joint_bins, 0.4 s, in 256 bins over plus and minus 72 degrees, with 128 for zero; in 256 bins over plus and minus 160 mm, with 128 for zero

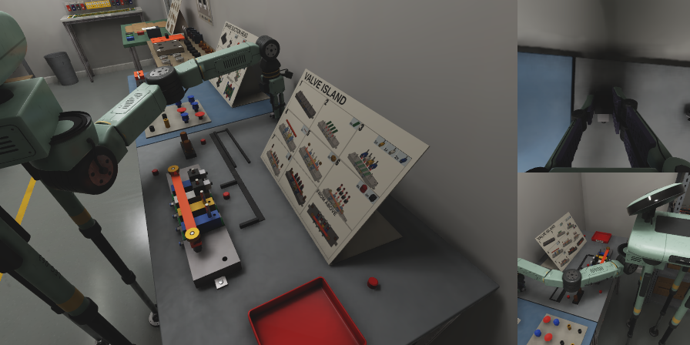R joints -54 97 86 56 87 90 -8, 858 283 28, 14 0 -99, 8 -100 1, 25. Torso joints 616. Base. Camera 426 -584 517, 27 72 -64, 91 -40 -6

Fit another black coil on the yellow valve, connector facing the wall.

128 130 127 128 127 130 130 46 128 128 128 128
